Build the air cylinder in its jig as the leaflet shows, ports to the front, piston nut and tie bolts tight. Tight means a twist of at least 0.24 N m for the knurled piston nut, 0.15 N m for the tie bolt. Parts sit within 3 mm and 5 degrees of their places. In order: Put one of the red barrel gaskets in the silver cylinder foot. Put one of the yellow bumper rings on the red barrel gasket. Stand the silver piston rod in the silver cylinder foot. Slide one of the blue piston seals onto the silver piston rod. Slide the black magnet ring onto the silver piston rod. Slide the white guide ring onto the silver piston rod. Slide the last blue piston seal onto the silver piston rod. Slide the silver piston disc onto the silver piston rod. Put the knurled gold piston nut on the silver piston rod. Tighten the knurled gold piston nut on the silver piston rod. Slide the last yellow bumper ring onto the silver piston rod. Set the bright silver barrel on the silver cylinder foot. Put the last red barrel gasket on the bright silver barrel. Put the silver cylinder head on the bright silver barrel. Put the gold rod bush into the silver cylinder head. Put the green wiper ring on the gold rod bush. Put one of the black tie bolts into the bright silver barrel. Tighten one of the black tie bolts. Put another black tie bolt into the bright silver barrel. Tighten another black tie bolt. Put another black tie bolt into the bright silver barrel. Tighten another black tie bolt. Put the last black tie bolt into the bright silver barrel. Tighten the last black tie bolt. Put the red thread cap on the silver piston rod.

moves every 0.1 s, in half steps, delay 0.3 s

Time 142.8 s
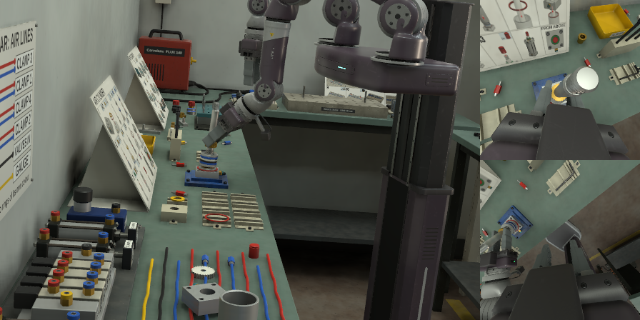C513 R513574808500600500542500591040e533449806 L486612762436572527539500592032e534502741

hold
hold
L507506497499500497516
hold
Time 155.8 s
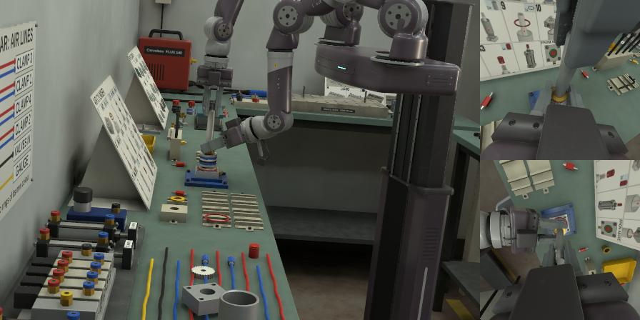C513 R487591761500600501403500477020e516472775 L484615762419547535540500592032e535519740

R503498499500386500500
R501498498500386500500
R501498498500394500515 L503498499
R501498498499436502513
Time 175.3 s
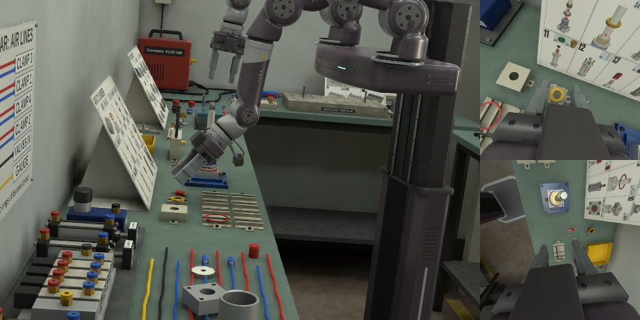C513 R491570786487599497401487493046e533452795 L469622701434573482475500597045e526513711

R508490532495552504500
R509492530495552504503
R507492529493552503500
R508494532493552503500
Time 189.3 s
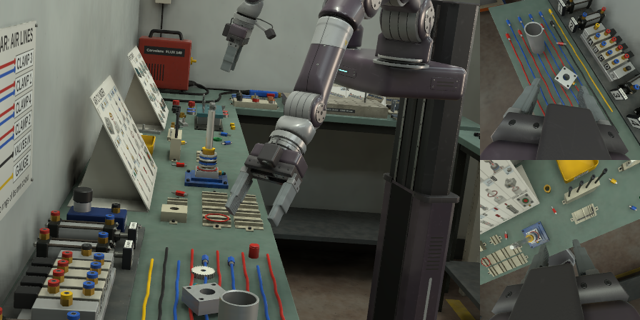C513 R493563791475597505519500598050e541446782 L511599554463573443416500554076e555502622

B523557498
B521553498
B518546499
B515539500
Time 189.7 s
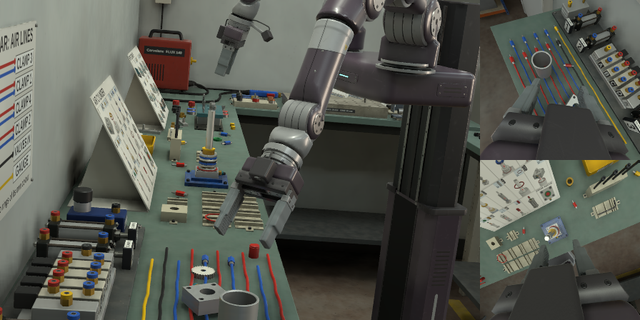C513 R490563764475597505519500598050e538446755 L507600526463573443416500555076e552502595

B512530499
B508519499
B504509500
hold
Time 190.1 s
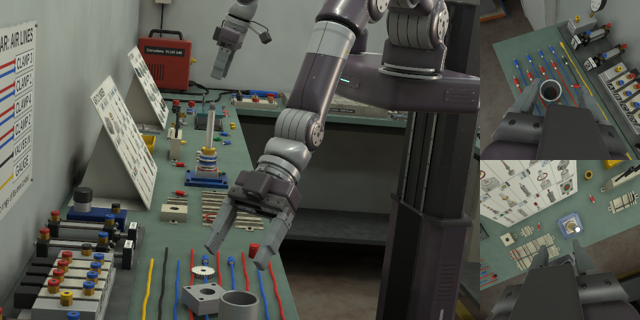C513 R489563746475597506519499598050e536446739 L505600508463573443416500555076e550501579

hold
hold
hold
hold
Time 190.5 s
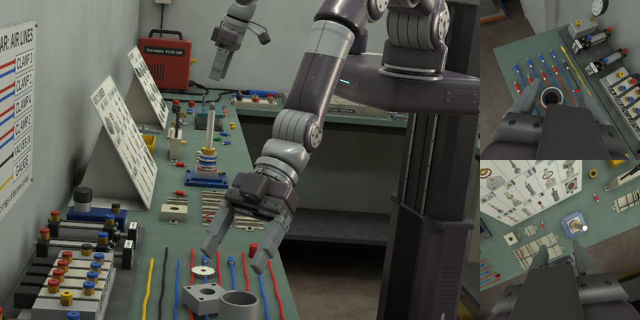C513 R488563743475597505519500598050e536446734 L504599505463573443416500555076e549501574

hold
hold
hold
hold
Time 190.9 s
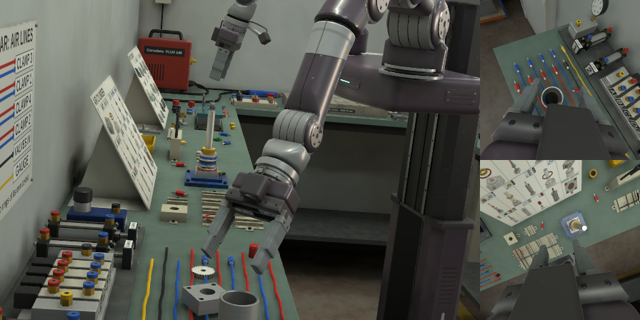C513 R488563742475597505519500598050e536446734 L504600505463573443416500555076e549502574

L513516502500498500500
L522540500500496500500
L517560499
L510572499
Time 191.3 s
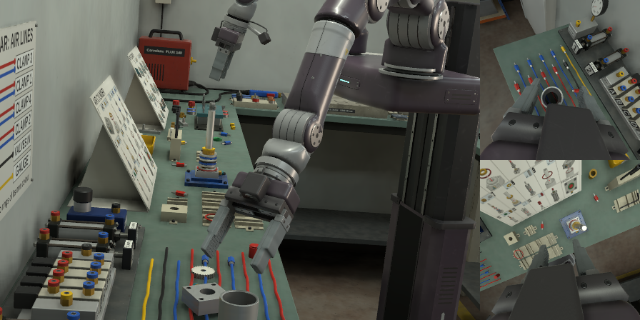C513 R488563743475597505519500598050e536446734 L505600505463573443416500555076e549502574

L506572502
L504560505
L504534505
L502508504
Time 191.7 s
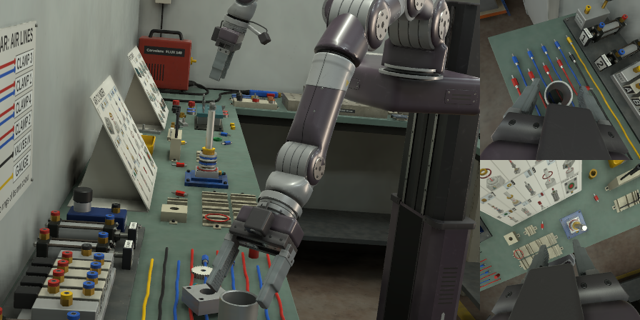C513 R488563743475597505519500598050e536446734 L507614505464574443415500553076e550513572

hold
hold
L502498501500500500460
L502498501500500500460
L502496501499500502460
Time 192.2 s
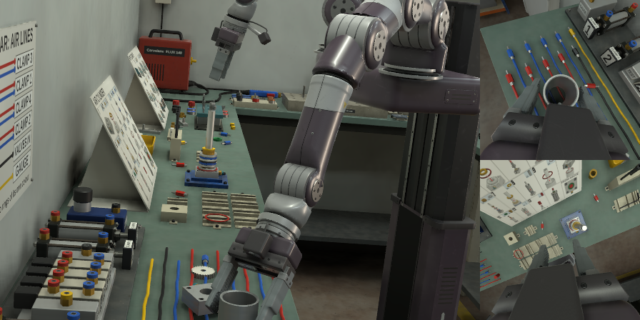C513 R488563743475597505519500598050e536446734 L508621505464573443415500553076e550522572

L502496501499500502490
L502498501500498500490
L501498503500498500490
hold
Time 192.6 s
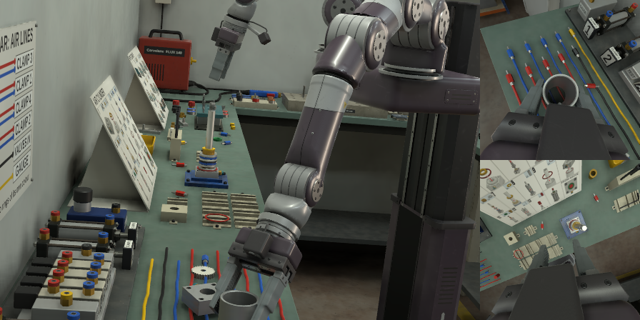C513 R488563743475597505519500598050e536446734 L508621505464573442415500553061e550522572

hold
hold
hold
L502496501
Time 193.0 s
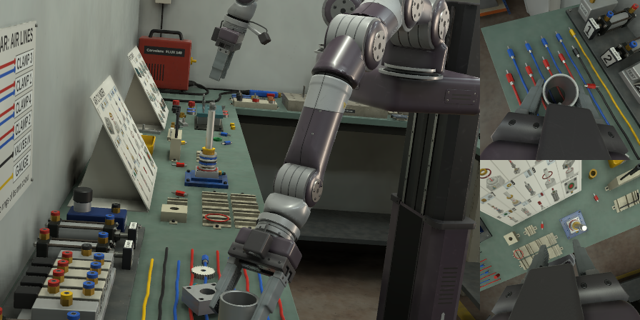C513 R488563743475597505519500598050e536446734 L508621505464573442415500553061e550522573

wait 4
L502496501
hold
L502496501
hold
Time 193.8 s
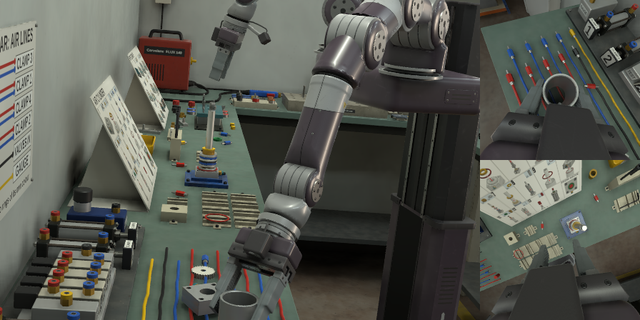C513 R488563743475597505519500598050e536446734 L508621505464573442415500553061e550522572

hold
L500466514500502500500
L498438532500506500500
L494434563500508500500
L488444590500512500500
L483454601501514498500
L480462602501516498500
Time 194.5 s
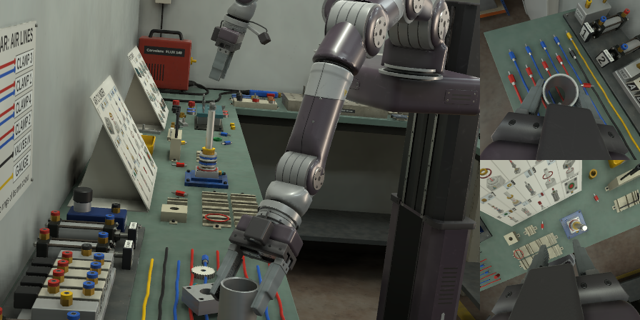C513 R488563743475597505519499598050e536446734 L507613509462573443416500555061e549509574

L480464602502518501500
L480464605502518501500
L482464606500518500500
L482466606500520500500
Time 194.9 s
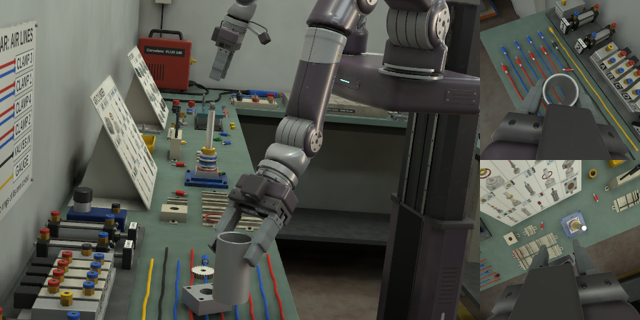C513 R488563743475597505519500598050e536446734 L503603531457573447423500564061e545495583

L482466603502522501500
L480466602502522501500
L482468603500524500500
L482470606500526500500
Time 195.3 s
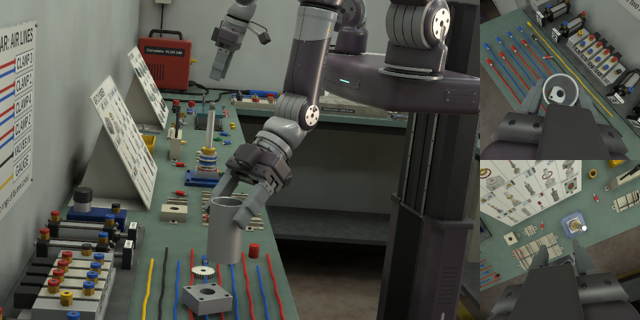C513 R488563743475597505519500598050e536446734 L500596551451573453431500572061e542487591

L480466605502526501500
L482464603502526501500
L482464603500528500500
L483466604500528500500
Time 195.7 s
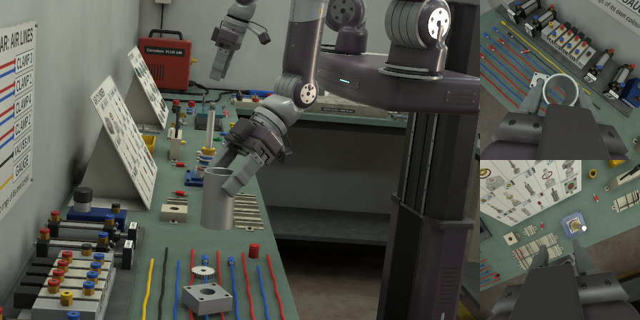C513 R488563743475597505519500598050e536446734 L495589574443573462445500583061e539479603

L483464604502530501500
L482464606502530501500
L484466607500530500500
L484466607500530500500
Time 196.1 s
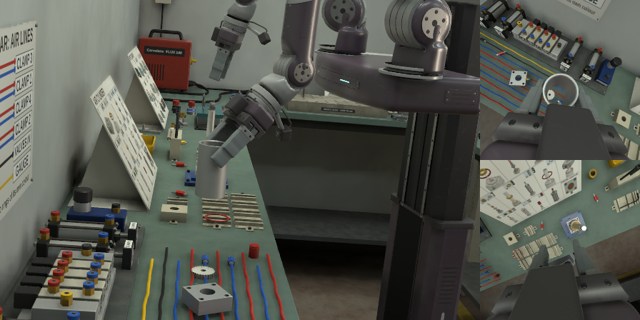C513 R488563743475597505519500598050e536446734 L490581599436573476465500594061e539470619

L485464608503530499500
L487464606503532499500
L490464609502532501500
L489460610502530501500
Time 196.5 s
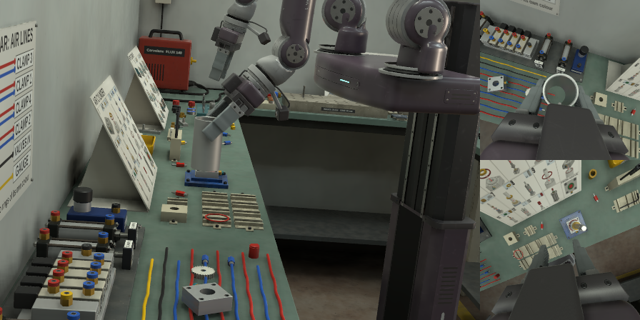C513 R488563743475597505519500598050e536446734 L487575619433573488483501599061e540465629

L489462610500528500500
L488462608500528500500
L488462605502528501500
L488462605503528499500
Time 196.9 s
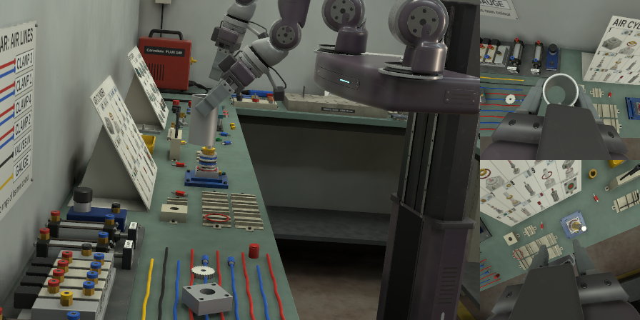C513 R488563743475597505519500598050e536446734 L483567643432573504506500600061e544458640

L486462604502526501500
L487462602502524501500
L491468593500520500500
L494474578500518500500
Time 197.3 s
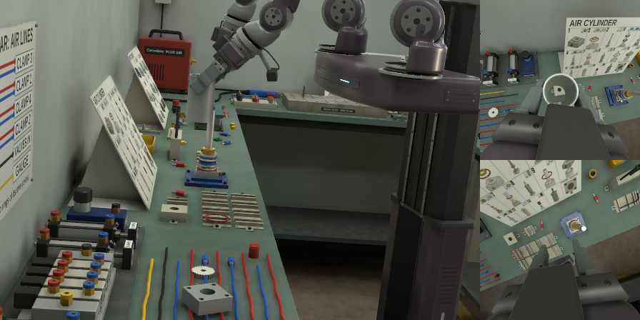C513 R488563743475597505519500598050e536446734 L480559667435574517526500597061e548455648

L499482545
L503492514
hold
hold
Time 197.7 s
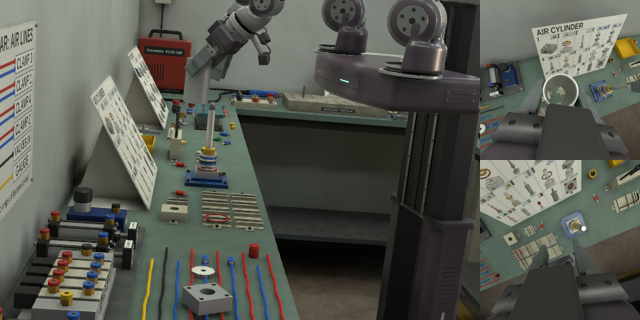C513 R488563743475597505519500598050e536446734 L477553687438574527540501592061e549453655

hold
hold
L504498498
hold
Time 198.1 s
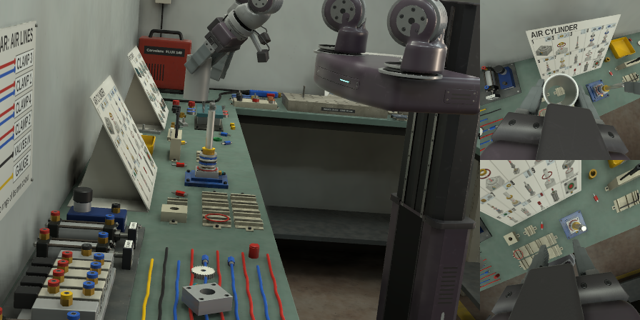C513 R488563743475597505519500598050e536446734 L477552689438573528541500591061e550453655

L502498497
hold
L504498498
hold
B499498500
B496490500
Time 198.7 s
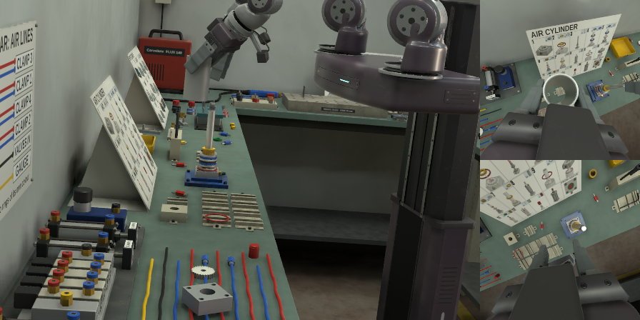C513 R488563743475597505519500598050e536446734 L477552688438573528541500591061e549453655

B492479500
B488469500
B484460500
B481452500
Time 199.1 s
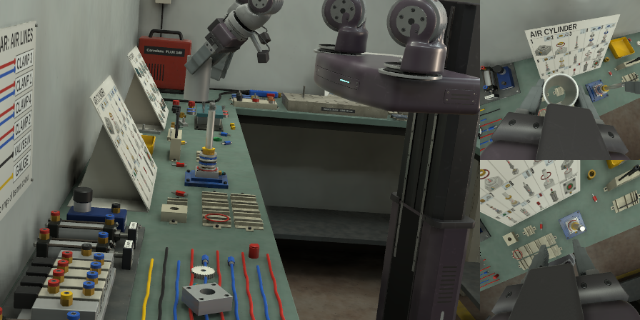C513 R489563746475597506519499598050e536446739 L477552691438573528541499591061e550453660

B479446500
B477442500
B477441500
B478442500
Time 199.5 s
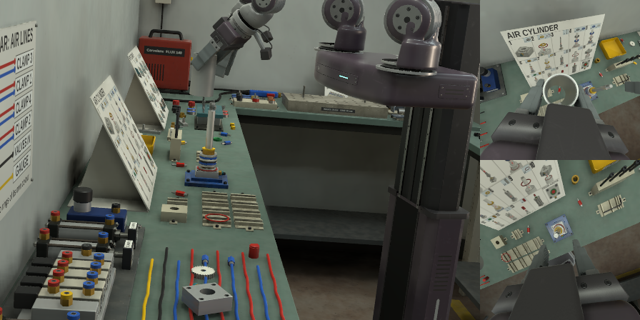C513 R491563767475597505519500598050e538446754 L480552712438573528541500591061e552453676

B478445500
B480449500
B483456500
B486464500
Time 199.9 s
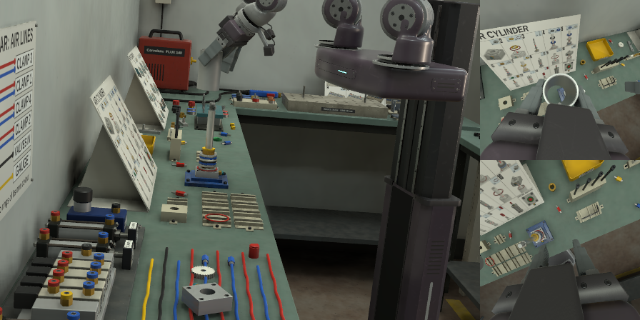C513 R493563795475597505519500598050e540446782 L482552740438574528541500591061e554453703

B490474500
B494485500
hold
hold
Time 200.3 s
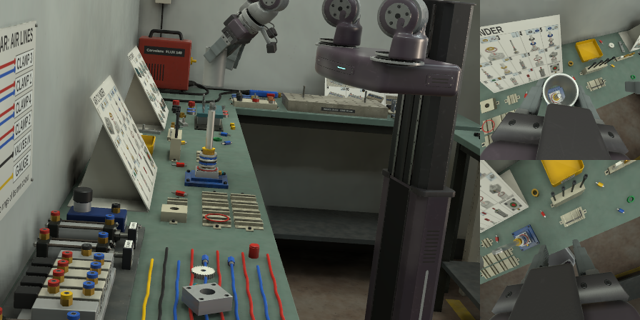C513 R496563816475597505519500598050e543446805 L485552761438573528541501591061e557453727

hold
hold
hold
hold
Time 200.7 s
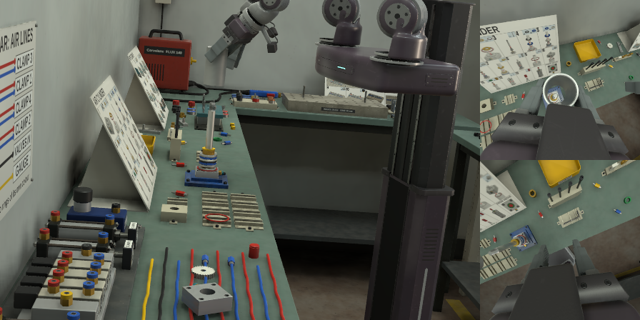C513 R496563816475597505519500598050e543446807 L485552761438573528541500591061e557453728

hold
hold
hold
L502530497
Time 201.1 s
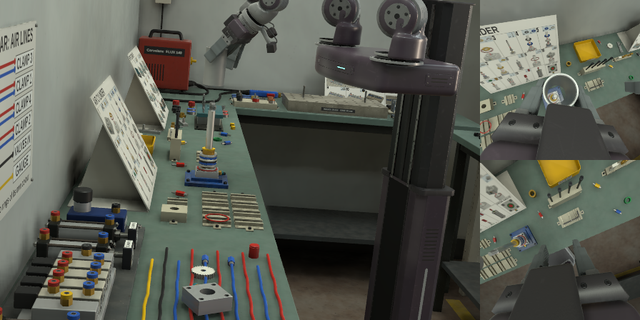C513 R496563817475597505519500598050e543446807 L484552762438574528541500591061e557453729

L501564498
L503586499
L503598499
L504606498
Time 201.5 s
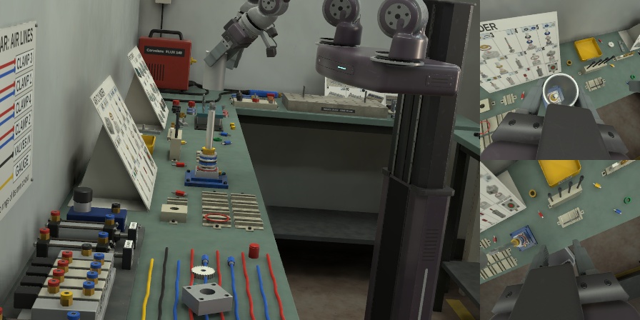C513 R496563816475597505519500598050e543446807 L484557762438574528541500591061e555455729

L505606496
L507598497
L508582498
L508546498
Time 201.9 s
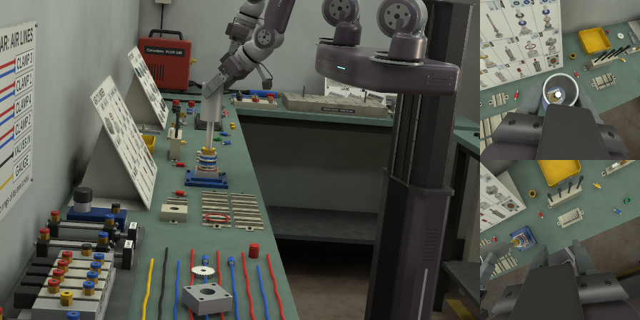C513 R496563817475597505519500598050e543446807 L484583762438574528541500591061e542475736

L506512499
L506500499
hold
L504500498
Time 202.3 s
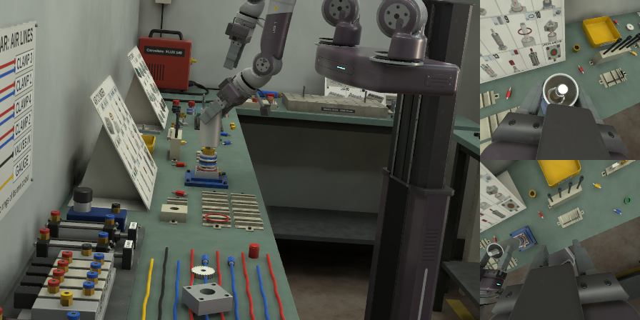C513 R496563817475597505519500598050e543446807 L484594762438573528541500591061e538485738

L501510498
L500524500
L503540499
L504552498
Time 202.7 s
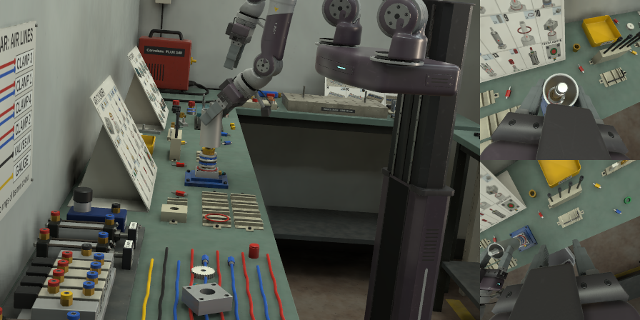C513 R496563817475597505519500598050e543446807 L485596762438574528541500591061e538487738

L504548498
L507536497
L506524499
L504516501
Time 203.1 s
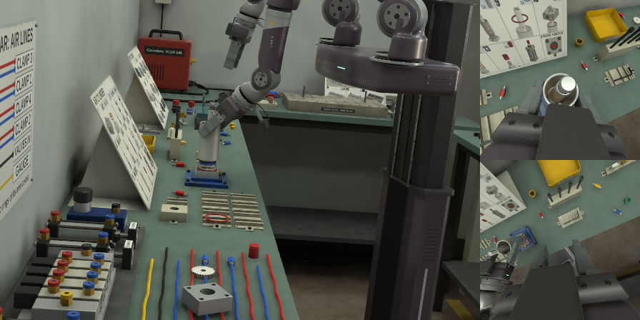C513 R496563817475597505519500598050e543446807 L484607762438573528541500591061e535497739

L504506501
hold
hold
L503498499503500499516
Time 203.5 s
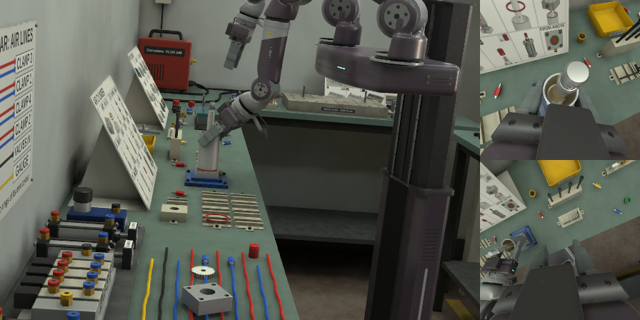C513 R496563816475597505519500598050e543446807 L485611762438573527541501591060e534501740

hold
hold
hold
hold
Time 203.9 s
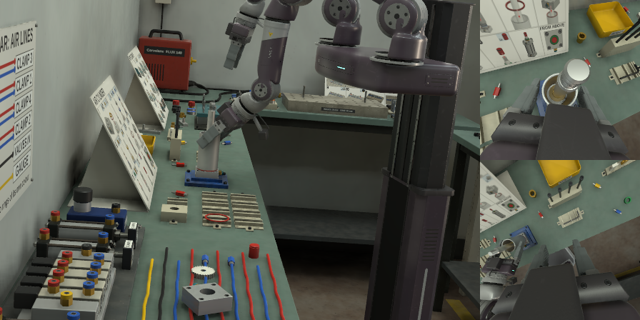C513 R496563817475597505519500598050e543446807 L485611762438573528541500591076e534501740

hold
L531482487
L556466470
L555468443500492500500
L542482415500482500503
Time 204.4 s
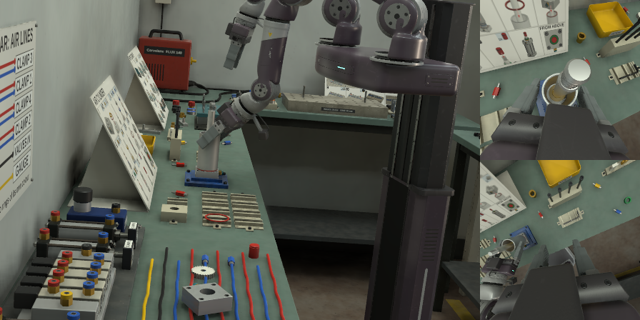C513 R496563817475597505519500598050e543446807 L487609761438573528541499591076e535499739

L523502397499474502500
L506516394499470502496
L497522392500468500500
L494524390498468499500
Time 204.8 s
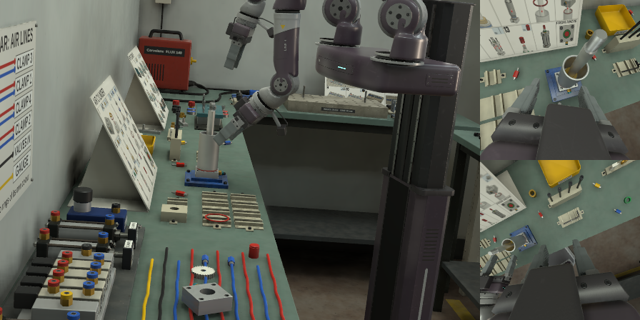C513 R496563816475597505519500598050e543446807 L496606745435573521530500595079e536494732

L496524391499466502500
L500524392499466502497
L503522391498466499507
L504522390498466499500
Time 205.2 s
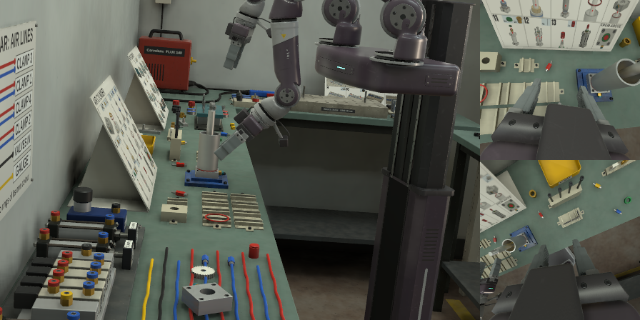C513 R496563816475597505519500598050e543446807 L495610724432573507510500600074e533498722

L502520389499466502500
L502518389499466502500
L504518390498466499500
L505520392498468499503
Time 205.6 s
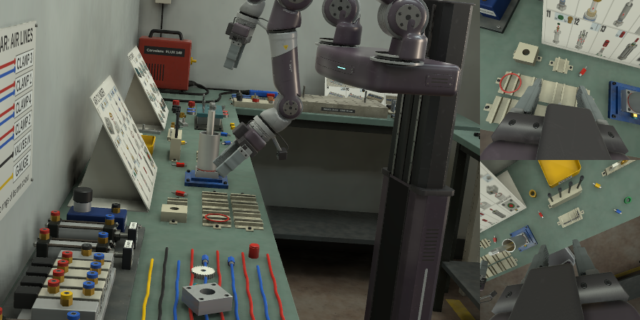C513 R496563816475597505519500598050e543446807 L495616697433573488482500598071e531505704

L504518404500472500500
L506514422500478500496
L504506455497486501500
hold
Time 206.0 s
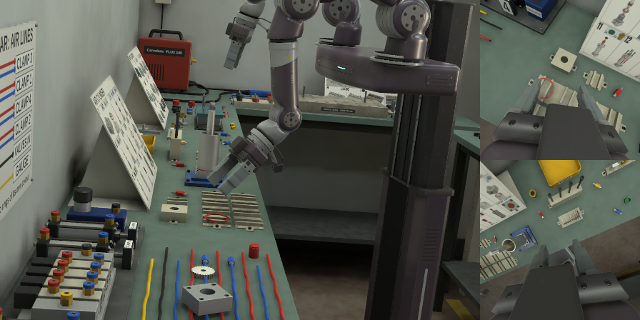C513 R496563816475597505519500598050e543446807 L495620677437573475462500593074e532508693

hold
hold
hold
hold
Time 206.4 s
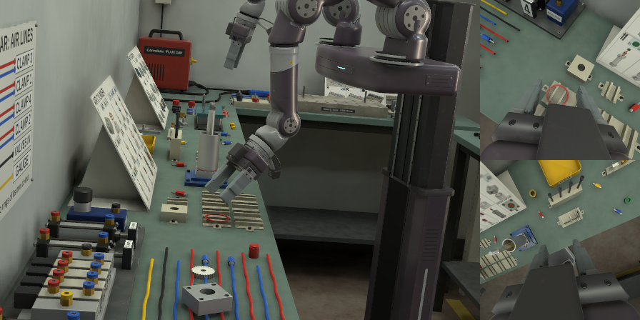C513 R496563816475597505519500598050e543446807 L495622669439573469455500589070e533510688

L502522501
L502544501503500499500
L502548501
L503542502500500500500
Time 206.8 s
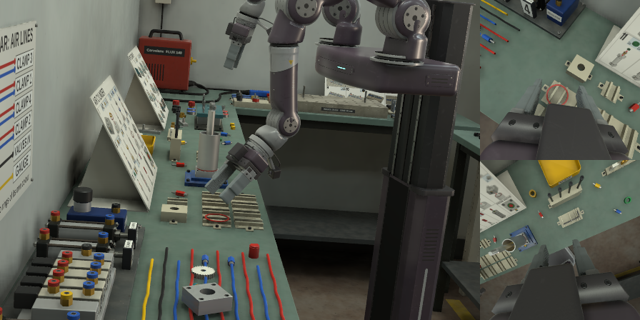C513 R496563816475597505519500598050e543446807 L495624669439573469455500589070e533513688

L503530502
L503516499
L503504499
hold
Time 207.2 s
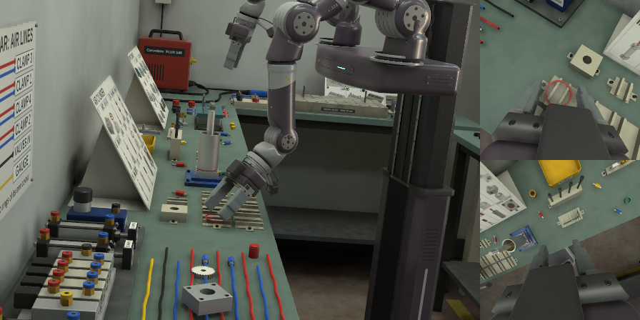C513 R496563816475597505519500598050e543446807 L495633669439573469455500589070e533522688

L502498501500500500460
L502500501500500500460
L502500501500500500460
L503498499500500500490
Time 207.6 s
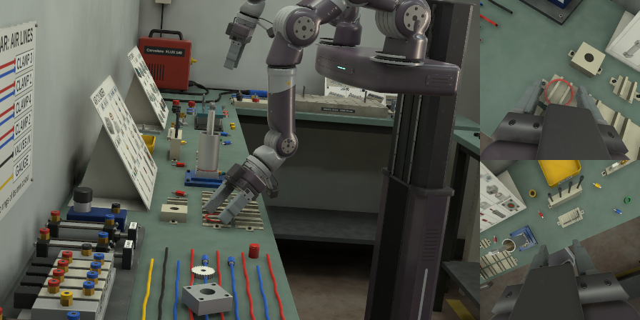C513 R496563816475597505519500598050e543446807 L495634669439573469455500589067e533523688

L503498499500500500490
L502498501500500500490
hold
hold
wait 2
